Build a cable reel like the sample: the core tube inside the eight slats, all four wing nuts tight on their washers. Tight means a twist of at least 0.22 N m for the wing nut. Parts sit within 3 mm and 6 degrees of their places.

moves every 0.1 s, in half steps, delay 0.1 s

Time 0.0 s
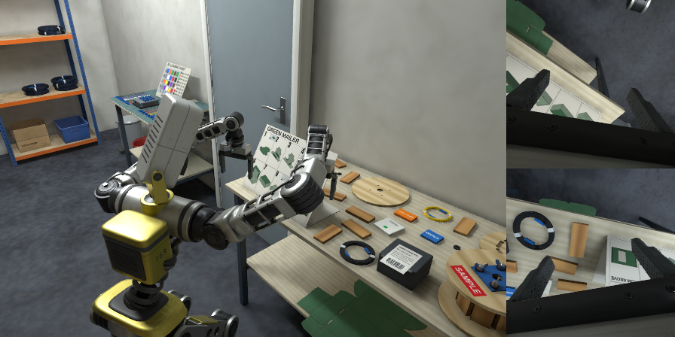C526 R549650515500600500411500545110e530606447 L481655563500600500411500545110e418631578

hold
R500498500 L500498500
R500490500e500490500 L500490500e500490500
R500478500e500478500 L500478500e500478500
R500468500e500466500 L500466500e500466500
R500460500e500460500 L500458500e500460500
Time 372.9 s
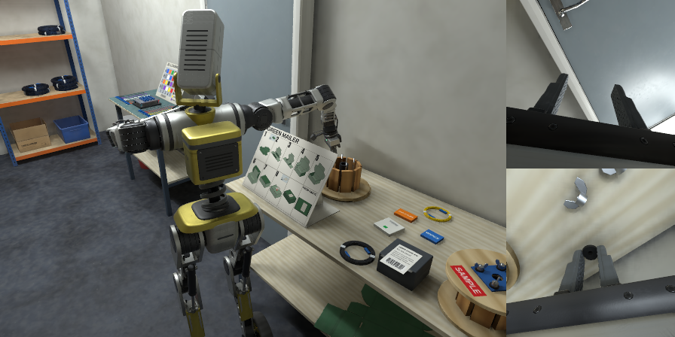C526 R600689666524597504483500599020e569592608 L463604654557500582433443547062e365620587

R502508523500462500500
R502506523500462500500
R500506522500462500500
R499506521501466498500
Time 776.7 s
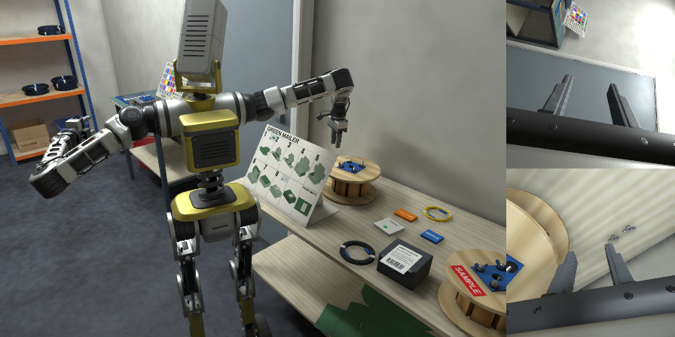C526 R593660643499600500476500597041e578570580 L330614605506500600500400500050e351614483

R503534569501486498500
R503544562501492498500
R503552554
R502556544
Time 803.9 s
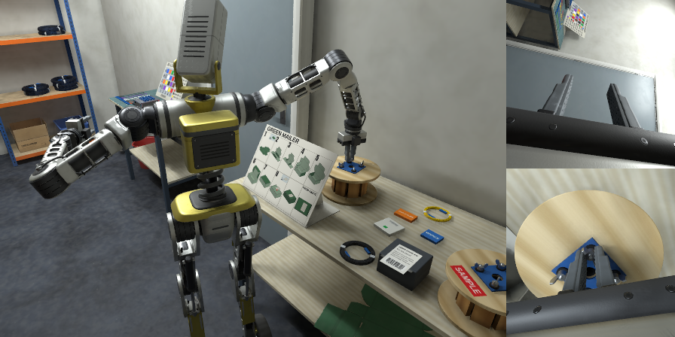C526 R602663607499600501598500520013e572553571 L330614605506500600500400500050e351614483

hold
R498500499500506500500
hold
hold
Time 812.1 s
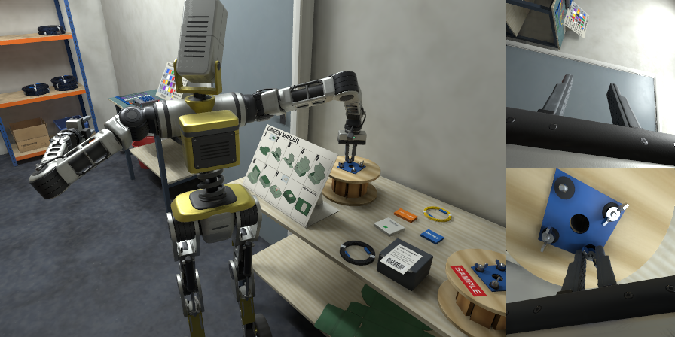C526 R602663607500600500401500512013e576567554 L330614605506500600500400500050e351614483

R500500500500516500500
R500500500500558500500
R500500500500592500500
R500500500500604500500
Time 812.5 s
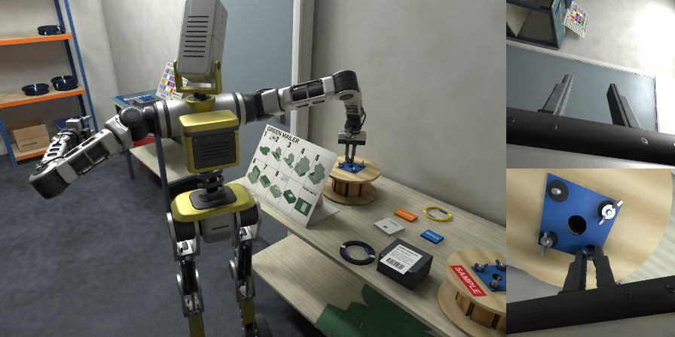C526 R602663607500600500405500530013e576566554 L330614605506500600500400500050e351614483

R500500500500606500500
R500500500500606500500
R500500500500606500500
R500500500500606500500
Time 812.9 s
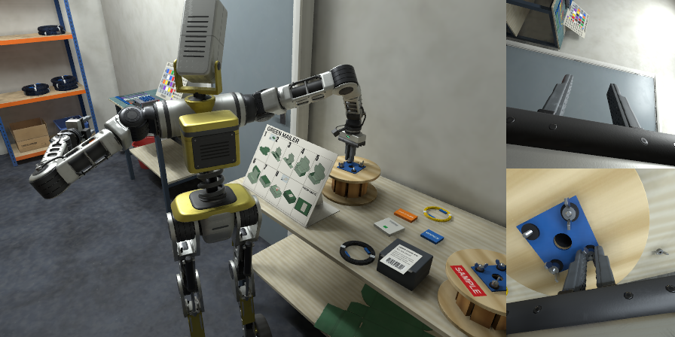C526 R602663607500600500453500588013e575563558 L330614605506500600500400500050e351614483

R500500500500606500500
R500500500500606500500
R500500500500606500500
R500500500500606500500
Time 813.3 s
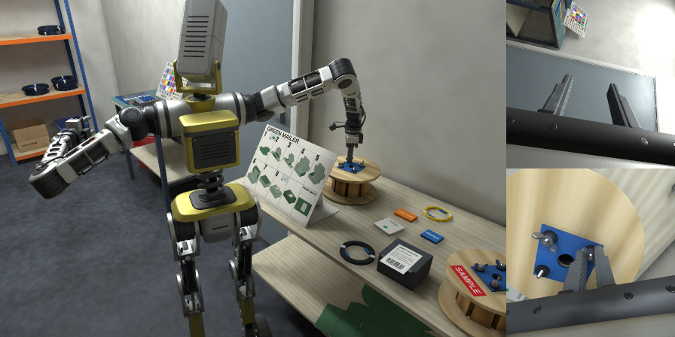C526 R602663607500600500529500596013e574558563 L330614605506500600500400500050e351614483

R501502498500606500500
R501502498499606502500
R501502498499606502500
R501502498498606499500
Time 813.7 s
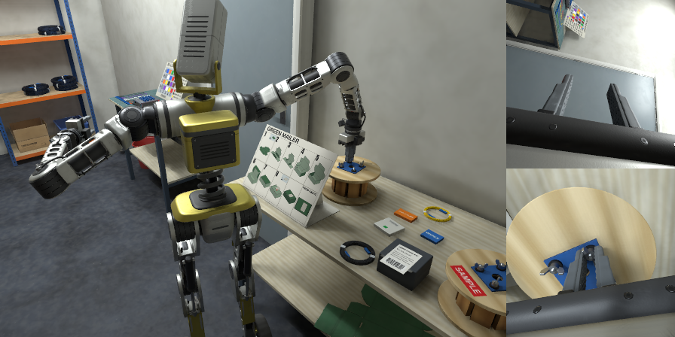C526 R602663607500600501588500547013e573555568 L330614605506500600500400500050e351614483

R501502498498590499500
R501502498500550500500
hold
hold
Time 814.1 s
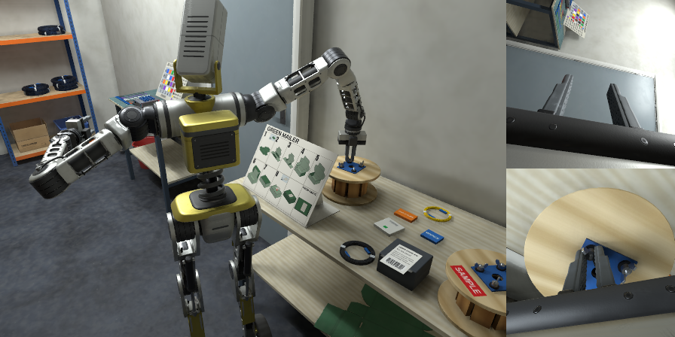C526 R602663607500600501599500488013e571552574 L330614606506500600500400500050e351614483

hold
R499502497498498499530
hold
hold
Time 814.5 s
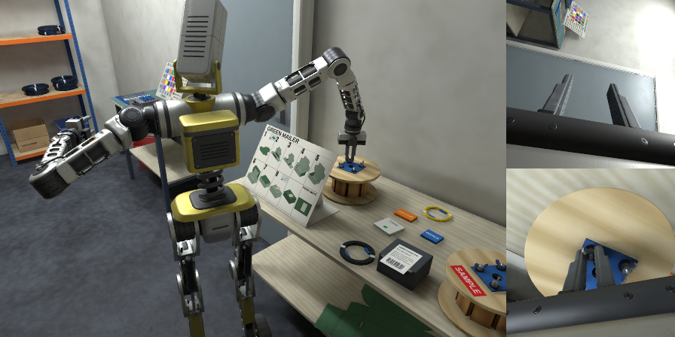C526 R602663607500600500599500488027e571552574 L330614605506500600500400500050e351614483

hold
R499498502500484500500
R499498502500444500500
R500498500500408500500
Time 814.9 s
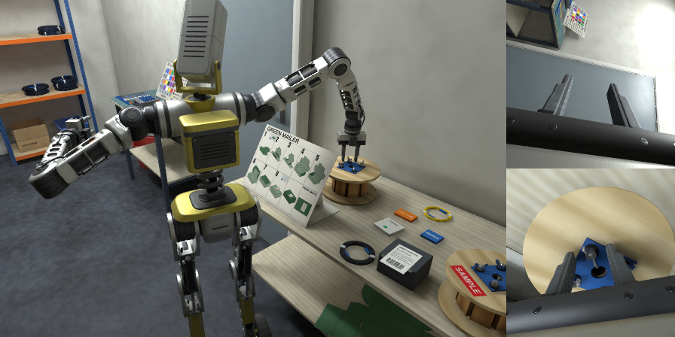C526 R602663607500600500600500497043e571552574 L330614605506500600500400500050e351614483

R500500500500396500500
R500502500499394502500
R500500500499394502500
R500500500500394500500
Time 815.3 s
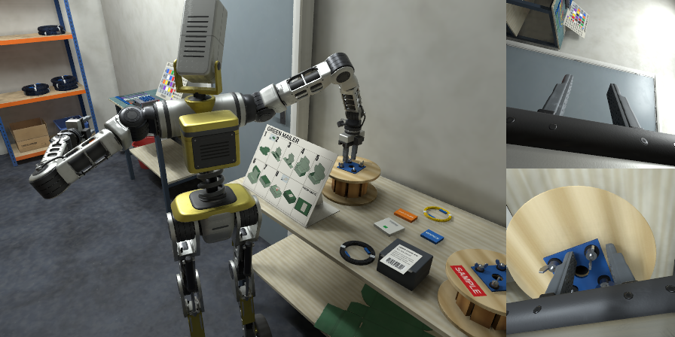C526 R602663607500600500574500568043e573555567 L330614605506500600500400500050e351614483

R501500498500394500500
R500500500500394500500
R502500501500394500500
R500500500500394500500
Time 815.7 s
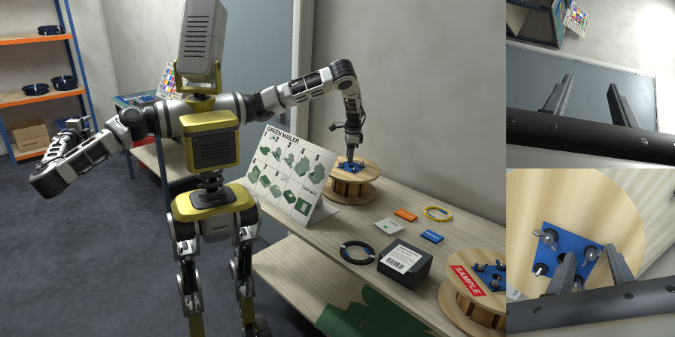C526 R602663607500600500504500600043e575560561 L330614605506500600500400500050e351614483

R500500500500394500500
R500500500500394500500
R502500501500396500500
R502500501500396500500
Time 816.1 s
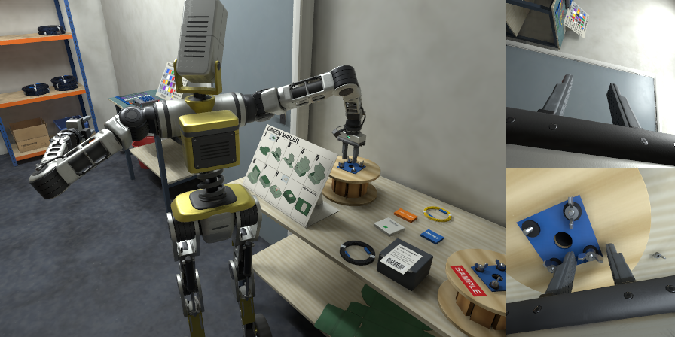C526 R602663607500600500432500574043e576564557 L330614605506500600500400500050e351614483

R500500500500394500500
R500500500500410500500
R498500499500450500500
R500500500
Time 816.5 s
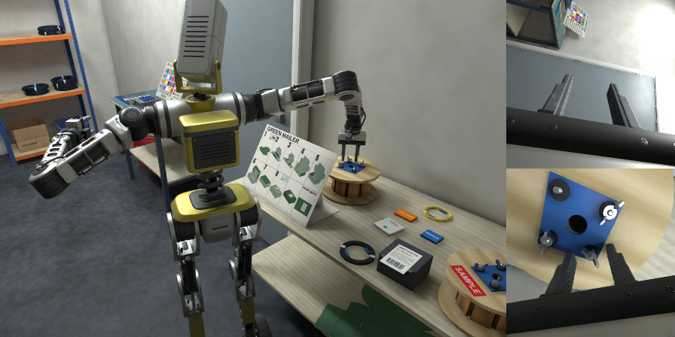C526 R602663607500600500401500514043e576567554 L330614605506500600500400500050e351614483

hold
R499500502500500500460
R500500500500500500460
R500500500500500500460
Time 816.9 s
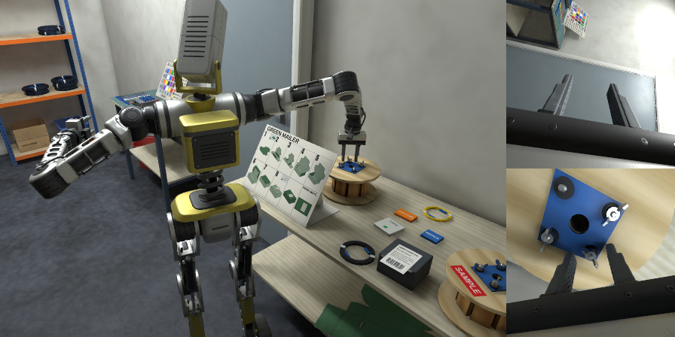C526 R602663607500600500401500512030e576567554 L330614605506500600500400500050e351614483

R500500500500500500486
R500500500500504500500
R500500500500536500500
R499500502500576500500
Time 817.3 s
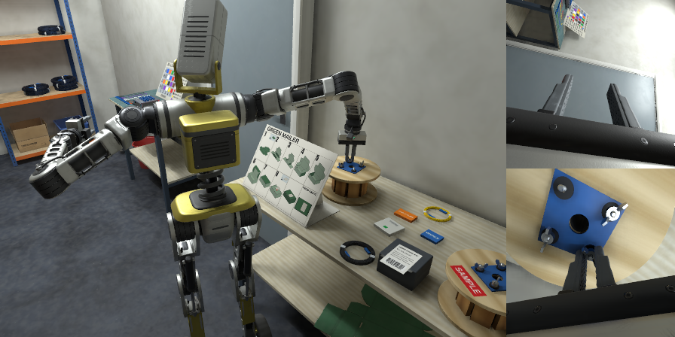C526 R602663607500600500401500516013e576567554 L330614605506500600500400500050e351614483

R499500502500600500500
R500500500500606500500
R500500500500606500500
R500500500500606500500
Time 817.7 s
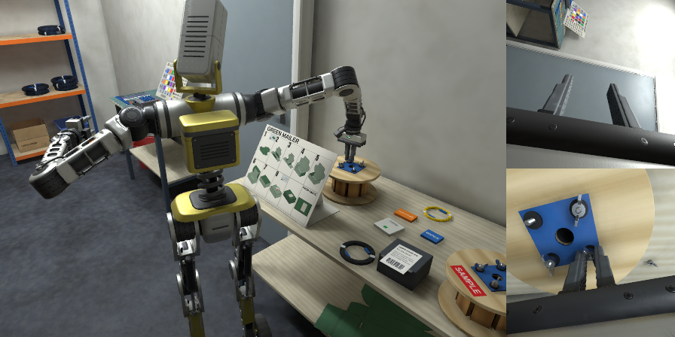C526 R602663607500600500436500577013e576564557 L330614605506500600500400500050e351614483

R500500500500606500500
R500500500500606500500
R500500500500606500500
R500500500500606500500
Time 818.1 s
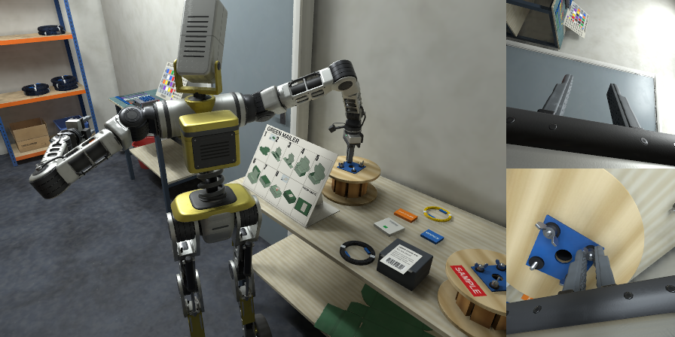C526 R602663607500600500509500600013e575560561 L330614605506500600500400500050e351614483

R500500500500606500500
R500500500500606500500
R500500500500606500500
R500500500500606500500
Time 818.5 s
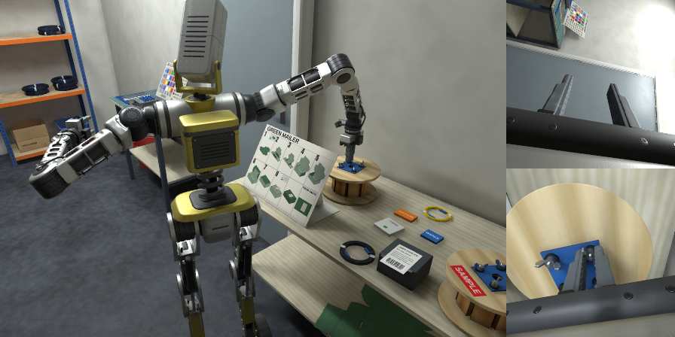C526 R602663607500600500577500564013e573556566 L330614605506500600500400500050e351614483

R500500500500606500500
R500500500500604500500
R500500500500572500500
hold
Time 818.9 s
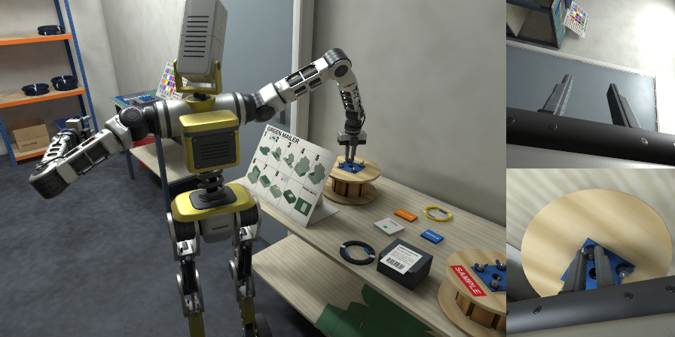C526 R602663607500600501600500494013e572553573 L330614605506500600500400500050e351614483

hold
R500500500500500500500
R500500500500500500530
hold
hold
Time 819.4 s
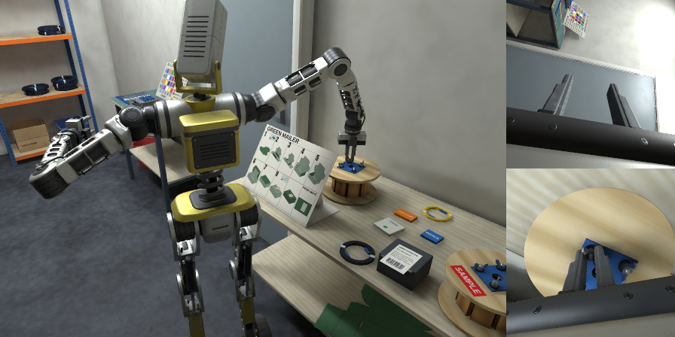C526 R602663607500600501599500488017e571552574 L330614605506500600500400500050e351614483

hold
R500500500500498500500
R500500500500464500500
R500500500500422500500
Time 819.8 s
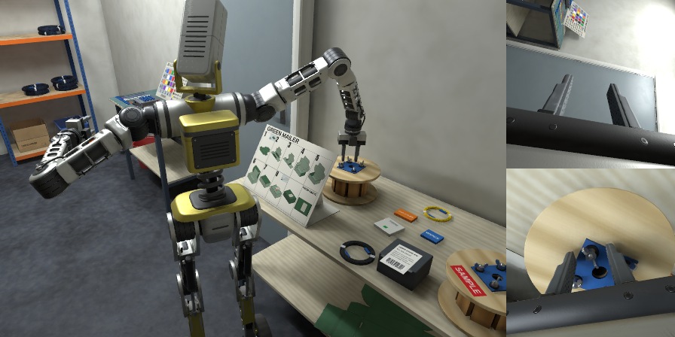C526 R602663607500600501600500491043e571552574 L330614605506500600500400500050e351614483

R500500500500400500500
R500500500500396500500
R500500500500394500500
R501500498500394500500
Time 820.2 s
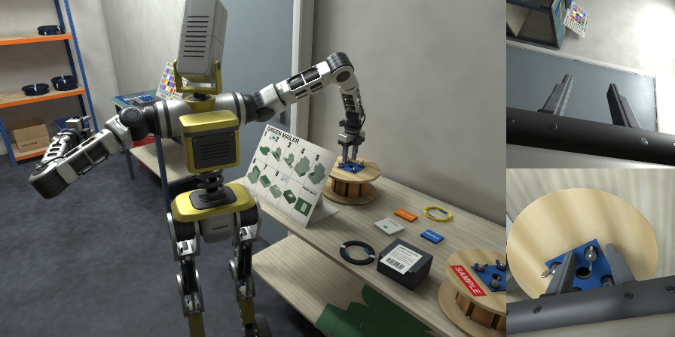C526 R602663608500600501580500560043e573555568 L330614605506500600500400500050e351614483

R501500498500394500500
R500500500500394500500
R500500500498394499500
R500500500500396500500
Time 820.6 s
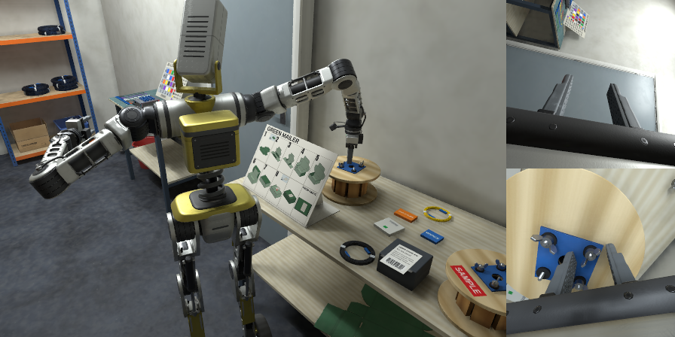C526 R602663607500600500514500599043e575560562 L330614605506500600500400500050e351614483

R500500500500396500500
R500500500500394500500
R500500500500394500500
R500500500500394500500
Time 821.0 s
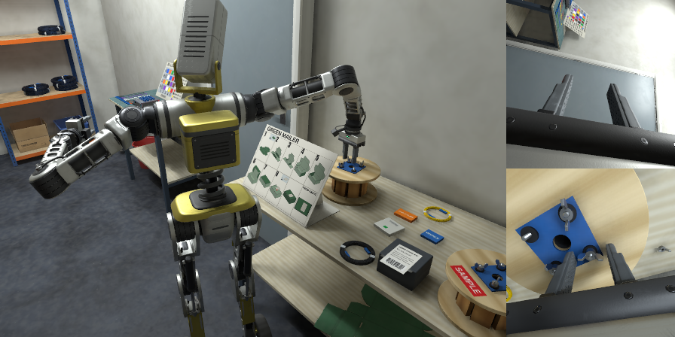C526 R602663607500600500440500580043e576563557 L330614605506500600500400500050e351614483

R500500500500394500500
R498502499500396500500
R500500500500430500500
R500500500500470500500
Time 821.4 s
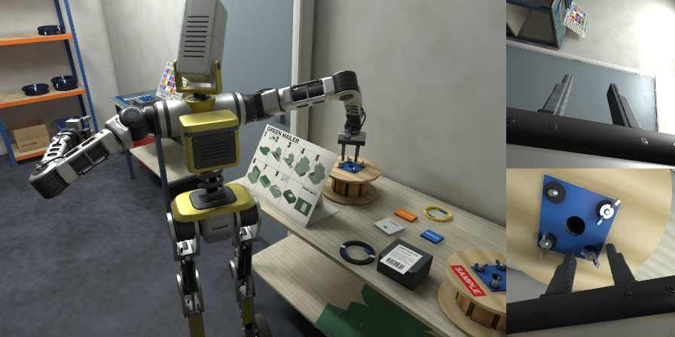C526 R602663607500600500402500518043e576567554 L330614605506500600500400500050e351614483

hold
hold
R499500502500502500460
R499500502500502500460
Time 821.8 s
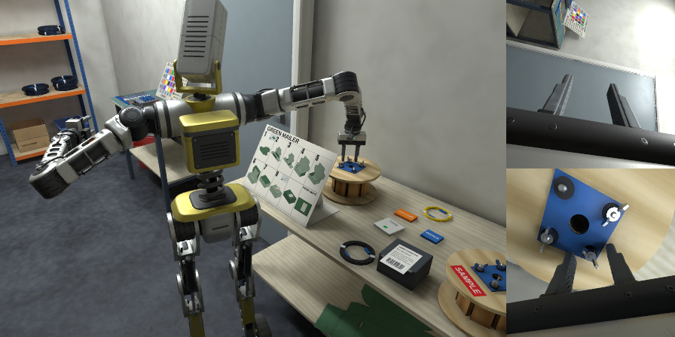C526 R602663607500600500401500512043e576568554 L330614605506500600500400500050e351614483

R500500500500500500460
R500500500500500500487
R500500500500502500500
R500500500500532500500
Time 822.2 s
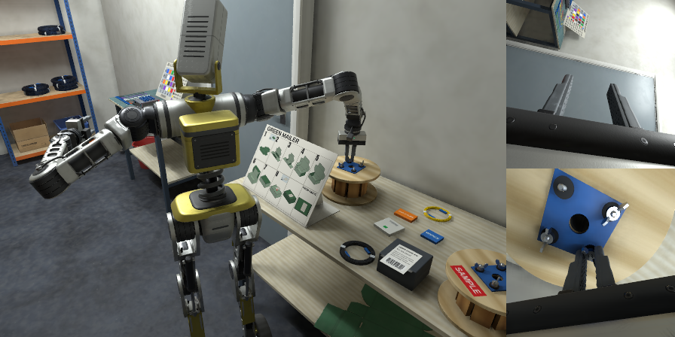C526 R602663607500600500401500512013e576568554 L330614605506500600500400500050e351614483

R500500500500568500500
R500500500500588500500
R500500500500594500500
R500500500500594500500
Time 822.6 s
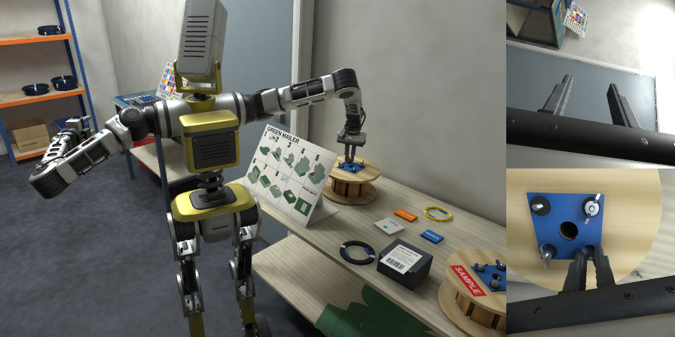C526 R602663607500600500419500558013e576566555 L330614605506500600500400500050e351614483

R500500500500594500500
R500500500500594500500
R502500501500596500500
R500500500500596500500
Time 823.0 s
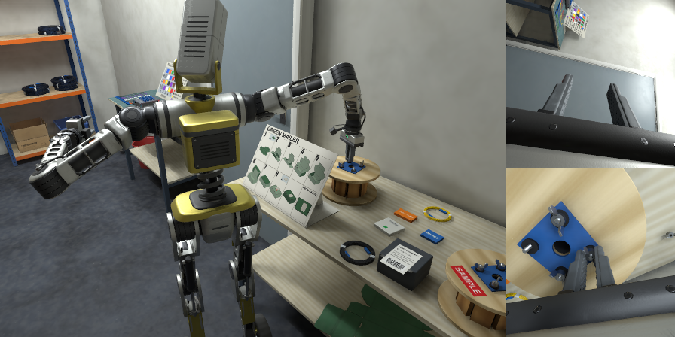C526 R602663607500600500475500597013e575562559 L330614605506500600500400500050e351614483

R500500500500594500500e499488513
R500500500500594500500
R500498500500594500500
R500498500500594500500
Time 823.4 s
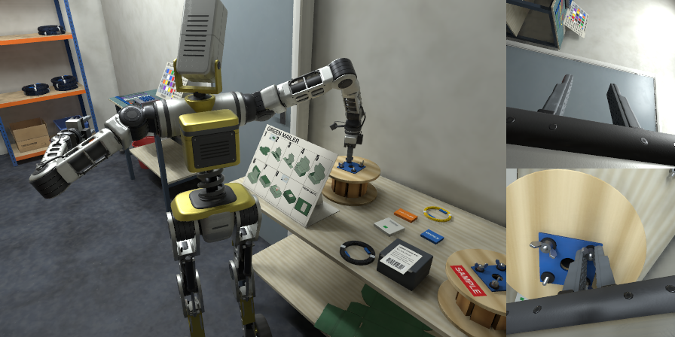C526 R602663607500600500543500590013e575559562 L330614605506500600500400500050e351614483

R500498500500592500500
R500498500500562500500
R500498500500526500500
hold
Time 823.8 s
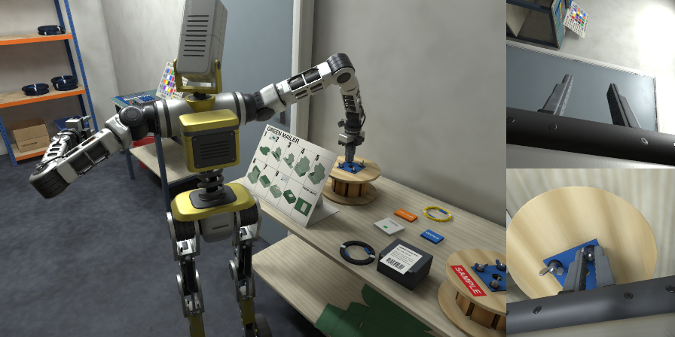C526 R602664607500600500583500555013e574556567 L330614605506500600500400500050e351614483

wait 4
R501496498
hold
hold
R500496500500540500500
R500498500500582500500
R500498500500598500500
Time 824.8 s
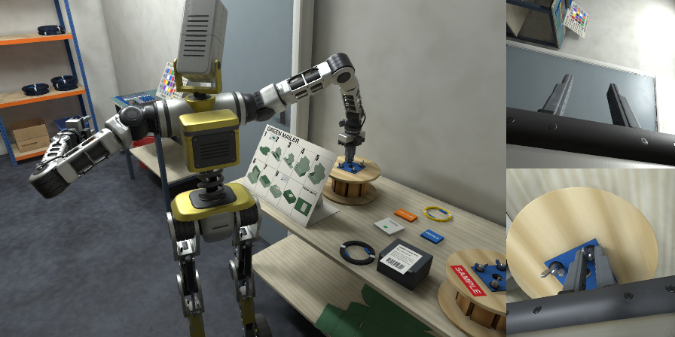C526 R602664607500600500589500545013e573555567 L330614605506500600500400500050e351614483

R502498501500592500500
R502498501500558500500
hold
hold
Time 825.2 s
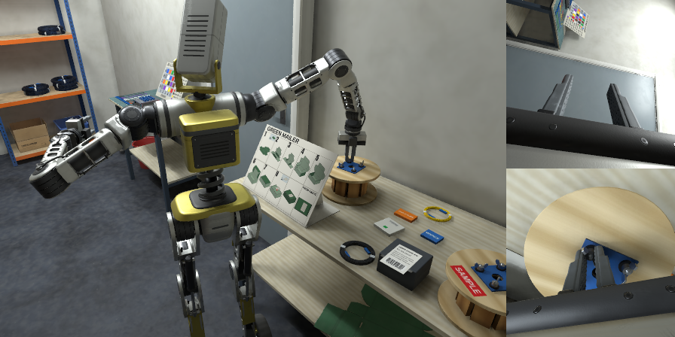C526 R602664607500600501599501486013e572553572 L330614605506500600500400500050e351614483

hold
R502498501500500500530
hold
R500498500
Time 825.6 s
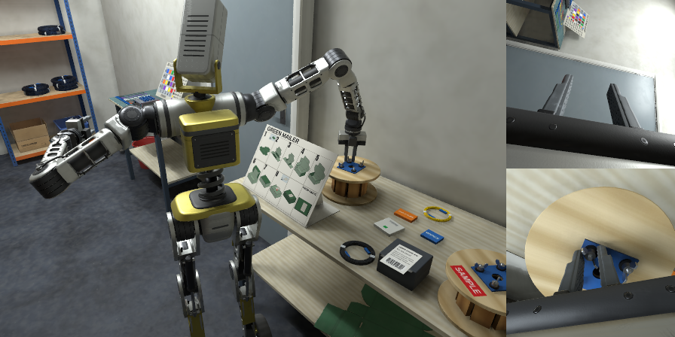C526 R602663608500600501599500484036e572553573 L330614605506500600500400500050e351614483

hold
R498500499500476500500
R500500500500434500500
R501500498498404499500
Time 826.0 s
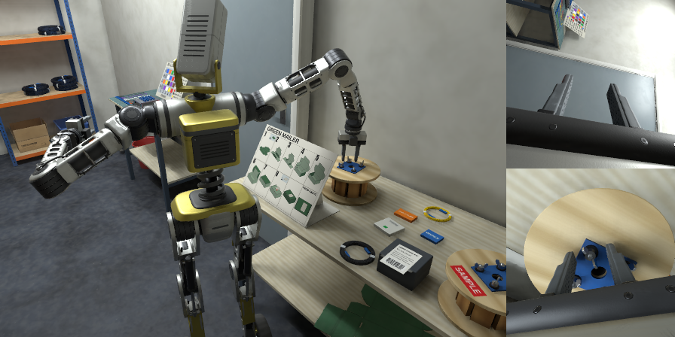C526 R602663607500600501600500497043e572553572 L330614605506500600500400500050e351614483

R500500500500394500500
R498500499500394500500
R500500500500394500500
R500502500500394500500
